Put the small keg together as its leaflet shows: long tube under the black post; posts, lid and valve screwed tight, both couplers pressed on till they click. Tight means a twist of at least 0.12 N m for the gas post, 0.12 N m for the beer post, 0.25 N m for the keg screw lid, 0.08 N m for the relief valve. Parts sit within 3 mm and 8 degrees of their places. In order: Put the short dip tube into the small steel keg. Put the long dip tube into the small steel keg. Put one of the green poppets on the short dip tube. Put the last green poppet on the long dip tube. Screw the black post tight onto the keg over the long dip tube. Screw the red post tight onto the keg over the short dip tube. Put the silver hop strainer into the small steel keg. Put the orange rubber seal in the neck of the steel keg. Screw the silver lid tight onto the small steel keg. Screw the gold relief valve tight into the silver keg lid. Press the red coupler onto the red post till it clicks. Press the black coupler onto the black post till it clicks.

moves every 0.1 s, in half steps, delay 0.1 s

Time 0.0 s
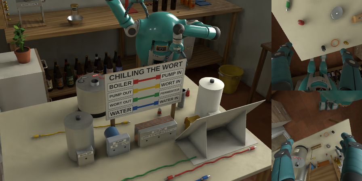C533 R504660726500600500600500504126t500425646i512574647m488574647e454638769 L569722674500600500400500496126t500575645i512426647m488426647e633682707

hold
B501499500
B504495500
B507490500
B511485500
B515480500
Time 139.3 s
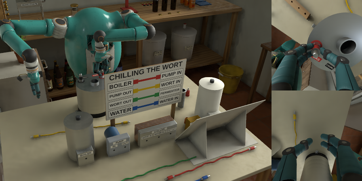C533 R367726582500600500451500587021t500480646i512519647m488518646e319652637 L452719632500600500442500419012t500515645i512485647m488486647e520663661

L500500500499610501500
L500500500499610501500
L499500499499610501500
L499500499499610501500
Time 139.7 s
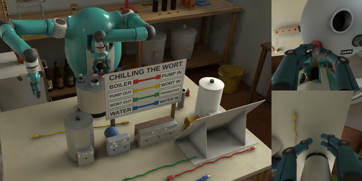C533 R367726582500600500451500587021t500480646i512519647m488518646e319652637 L452719632500600501401500487012t500515645i512485647m488487647e520664661

L499500499499608501500
L499500499499602501500
L497500500499566501500
L496500498
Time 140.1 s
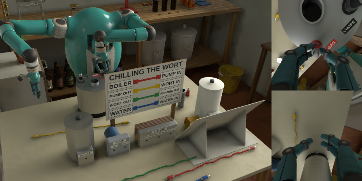C533 R367726582500600500451500587021t500480646i512519647m488518646e319652636 L452719632500600500418500558012t500515645i512484647m488487646e521665661

hold
hold
L494498497500516500500t500480490i500518492m500516493
L494498497500532500500t500479490i500519492m500517493
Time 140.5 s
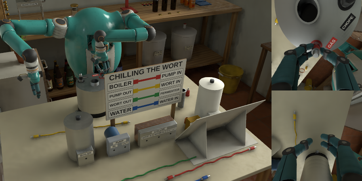C533 R367726582500600500451500587021t500480646i512519647m488518646e319652637 L452719633500600500421500562012t500514645i512484647m488488646e521666661

L494498497500538503500t500479489
L494498497500538503500i500519492
L494498497500538503500
L493500498499538501500
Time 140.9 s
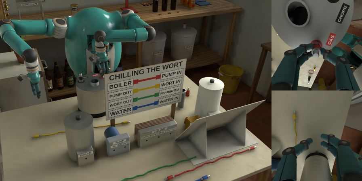C533 R368726582500600500451500587021t500480646i512519647m488518646e319652636 L452719633501600501441500581011t500514645i512484646m488488646e521666661

L493500498498528504500
L499500499500488500500
hold
hold
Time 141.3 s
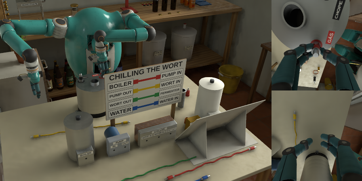C533 R367726582500600500451500587021t500480646i512519647m488518646e319652637 L453719633502600500445501584011t500514645i512484646m488489646e521666661

hold
hold
L499500499501516501500t500481491i500518493m500514494
L500500500501530501500t500484493i500516494m500511495
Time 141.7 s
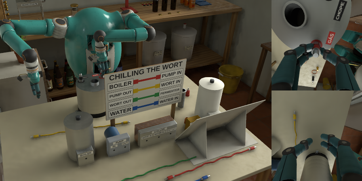C533 R367726582500600500451500587021t500480646i512519647m488518646e319652637 L453719633502600500446501584011t500514645i512484646m488489647e521666661

L500500500501524501500t500482492i500518493m500513494
Lt500480490i500520491m500514493
L499500499t500479489i500522491
hold
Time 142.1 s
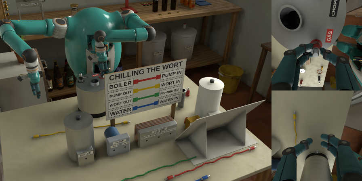C533 R367726582500600500451500587021t500480646i512519647m488518646e319652636 L453719633502600501457500590011t500514645i512483647m488490646e521666661

hold
L499500499500506500500
L499500499500510500500
hold
L497500497501504501500
hold
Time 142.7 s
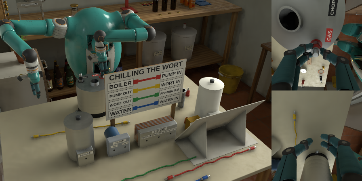C533 R367726582500600500451500587021t500480646i512519647m488518646e319652637 L453719633502600500461500592011t500514645i512483647m488490646e521666661

hold
L499500499499506501500
L499500499499510501500
L496500498501510501500
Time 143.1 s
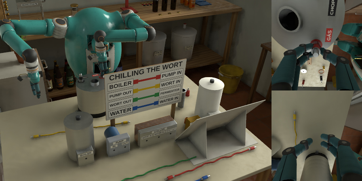C533 R367726582500600500451500587021t500480646i512519647m488518646e319652637 L453719633502600500462500593010t500514645i512483647m488490646e521666661

L496500498
hold
Lm500512495
L496500498500500500500
hold
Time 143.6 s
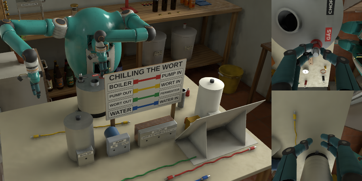C533 R367726582500600500451500587021t500480646i512519647m488518646e319652637 L453719633502600500466500594010t500514645i512483647m488491646e521666661

hold
L497500497501516501500
L497500497501532501500
L497500497501538501500
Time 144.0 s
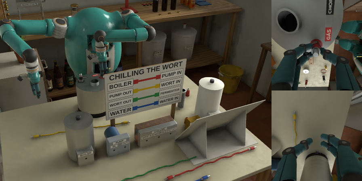C533 R367726582500600500451500587021t500480646i512519647m488518646e319652637 L453719633502600500470500595010t500514645i512483647m488491646e521666661

L496500498501538501500t500480490i500523490m500509495
L496500498500538500500
L496498498500538500500
L499500499500500500500t500480490i500524489m500506497
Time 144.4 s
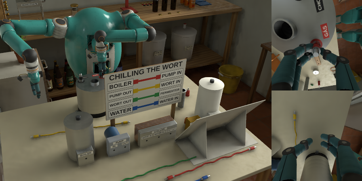C533 R367726581500600500451500587021t500480646i512519647m488518646e319652636 L454719632502600500496500600007t500513644i512483647m488495645e521666661

Lt500479490m500502500
L500500500
hold
hold
L499500499500502500500
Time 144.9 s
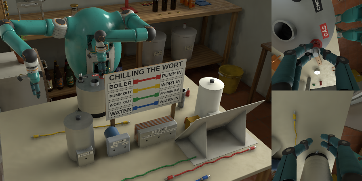C533 R367726581500600500451500587021t500480646i512519647m488518646e319652637 L453719632502600500496500600006t500513644i512483646m488496644e521666661

L499500499500510500500
L499502499500518500500
L499502499500516500500
hold
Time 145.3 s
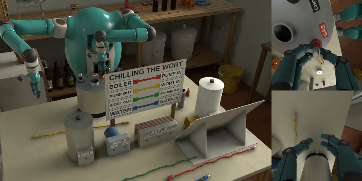C533 R367726582500600500451500587021t500480646i512519647m488518646e319652637 L453719632502600499504501600006t500513644i512483646m488497644e521666661

Li500525489m500501500
hold
hold
L500500500500500500500
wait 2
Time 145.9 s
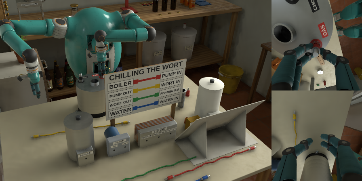C533 R367726582500600500451500587021t500480646i512519647m488518646e319652636 L453719632502600499504501600006t500513644i512483647m488496645e521666661

hold
L500500500500500500500
Li500526488m500499500
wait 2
Lt500485493i500519492
Lt500496498i500506498
Lt500501500i500499500m500499500
Lt500502500i500498500m500498500
Lt500503500i500497500m500496500
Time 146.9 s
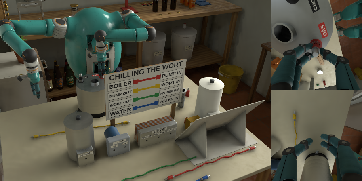C533 R367726581500600500451500587021t500480646i512519647m488518646e319652637 L454719632502600499504501600009t500514645i512481647m488495644e522666661

Lt500504500i500496500m500493501
Lt500510501i500492500m500481502
Lt500508501i500496500m500479502
Li500499499m500487501
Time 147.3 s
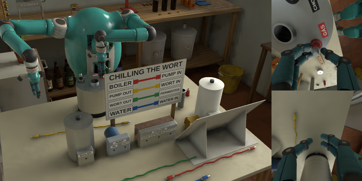C533 R367726581500600500451500587021t500480646i512519647m488518646e319652637 L453719632502600499504501600024t500521645i512476647m488485646e522666661

hold
Lt500501500i500501500
Lm500501500
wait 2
L501472499501502499500
L506448497t500505500i500496500m500496500
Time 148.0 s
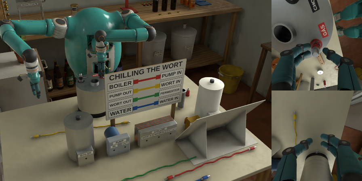C533 R367726581500600500451500587021t500480646i512519647m488518646e319652637 L453719632502600499504501600032t500525645i512476647m488476646e522666661

L527456497500494500500t500513500i500488500m500487500
L557482496501486501500t500518500i500483500m500482500
L582502494501478501500t500514500
L596512492500474500500
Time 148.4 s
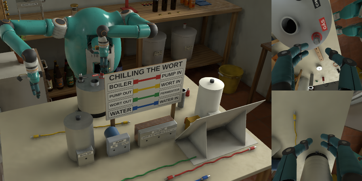C533 R367726581500600500451500587021t500480646i512519647m488518646e319652637 L459711632502600500500500600051t500535646i512467647m488467646e526662663

L604516488500472500500
L607518485500472500500
L607518485500472500500
L605518487500472500500
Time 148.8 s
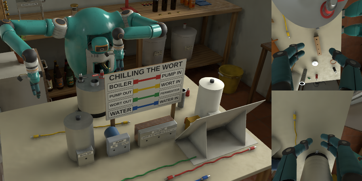C533 R367726581500600500451500587021t500480646i512519647m488518646e319652637 L481714630501600500480500598067t500543646i512459647m488458646e541664673

L604520488500472500500
L604522488500472500500
L604516488499472499500
L604512491499472499500
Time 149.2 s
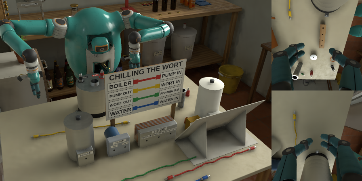C533 R367726581500600500451500587021t500480646i512519647m488518646e319652637 L504719628501600501460500592067t500543646i512459647m488458646e552667684

L605512492500472500500
L608516492500472500500
L606518491500472500500
L605520492500472500500
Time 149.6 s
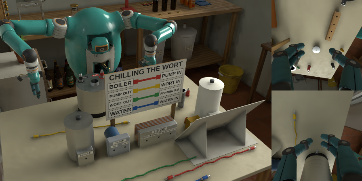C533 R367726581500600500451500587021t500480646i512519647m488518646e319652637 L527721626500600500442500581067t500543646i512459647m488458646e558668694

L605522489499472499500
L607522488499472499500
L602516489500472500500
L599510492500474500500
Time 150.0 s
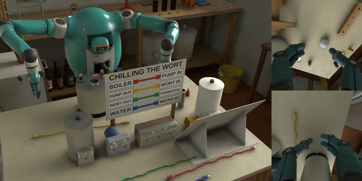C533 R367726581500600500451500587021t500480646i512519647m488518646e319652637 L550726624500600500426500567067t500543646i512459647m488458646e561670698

L591510492499480499500
L581516493499488499500
L560528494
L543532493
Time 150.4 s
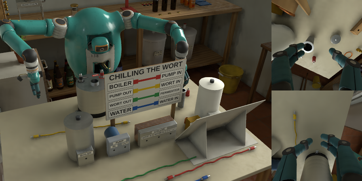C533 R367726581500600500451500587021t500480646i512519647m488518646e319652637 L569729623499600500417499555067t500543646i512459647m488458646e560671697

L521524494
L509512497
hold
hold
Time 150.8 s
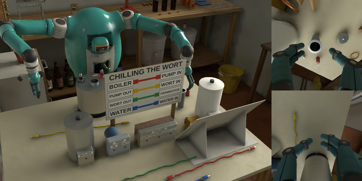C533 R367726581500600500451500587021t500480646i512519647m488518646e319652637 L575734622500600500417500555067t500543646i512459647m488458646e559673695

hold
L504516499
L507530499
L504534499
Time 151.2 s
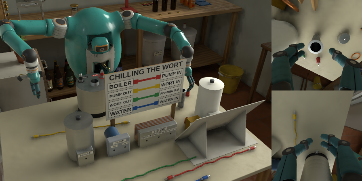C533 R367726581500600500451500587021t500480646i512519647m488518646e319652637 L576736622500600500416500555067t500543646i512459647m488458646e559674695

L501528499
L501520499
L501512501
L500504500
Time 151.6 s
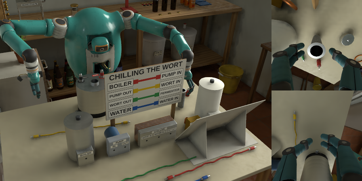C533 R367726581500600500451500587021t500480646i512519647m488518646e319652636 L577741622500600500417500555067t500543646i512459647m488458646e558677694

hold
Lt500496500i500504500m500504500
L500500500t500488500i500512500m500512500
Lt500488500
Lt500488500i500512500m500512500
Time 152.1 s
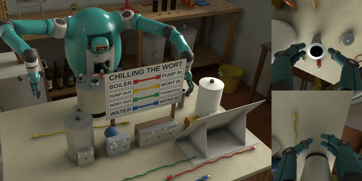C533 R367726581500600500451500587021t500480646i512519647m488518646e319652637 L576742622500600500417500555055t500536646i512465647m488464646e558677694

Lt500488500i500512500m500512500
Lt500498499i500502499m500501500
Lt500495499i500504499m500503500
Lt500492497i500506498m500505498
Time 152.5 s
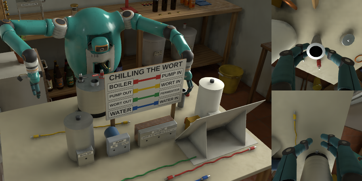C533 R367726581500600500451500587021t500480646i512519647m488518646e319652637 L576742622500600500417500555038t500528646i512473647m488473647e558677694

Lt500489497i500509498m500508498
hold
Lt500491498i500509498m500508499
hold
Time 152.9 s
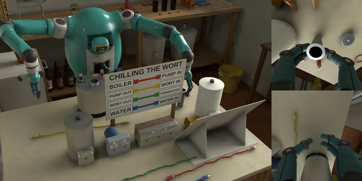C533 R367726581500600500451500587021t500480646i512519647m488518646e319652637 L577742622500600500417500555033t500525645i512475646m488474646e558677694

hold
L487476498i500508498
L470452498500498500500
L445450500500496500500
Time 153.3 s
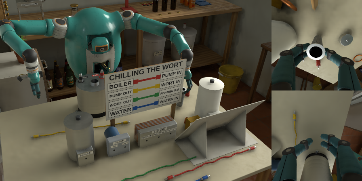C533 R367726581500600500451500587021t500480646i512519647m488518646e319652636 L575738622500600500416500555033t500525645i512476646m488475646e558676695

L419462501500492500500
L407462500500486500500
L403456495500482500500
L400452495500480500500
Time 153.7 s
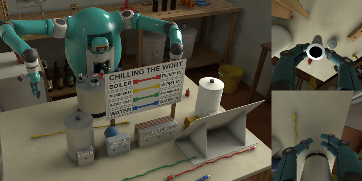C533 R367726581500600500451500587021t500480646i512519647m488518646e319652637 L558729621501600500412501548033t500525645i512476646m488475646e560672697

L403452495500478500500
L403450495500478500500
L400450492500478500500e477472467
L397448489500478500500
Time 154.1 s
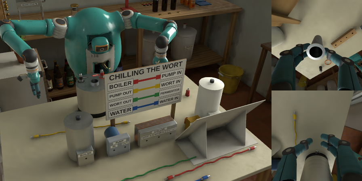C533 R367726581500600500451500587021t500480646i512519647m488518646e319652636 L536719620502600499406502534033t500525645i512476646m488475646e557668693

L400448489501478499500
L401446491500478500500
L405446492500478500500
L407446494500478500500
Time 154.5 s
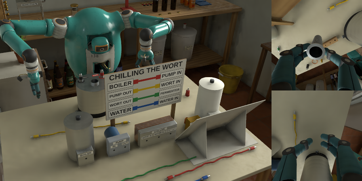C533 R367726581500600500451500587021t500480646i512519647m488518646e319652636 L515707617503600499402503518033t500525645i512476646m488475646e550661683

L405448492500478500500e449456460
L404448491500478500500e442444461
L403450490499478499500e436452461
L401454491499476499500e431464461
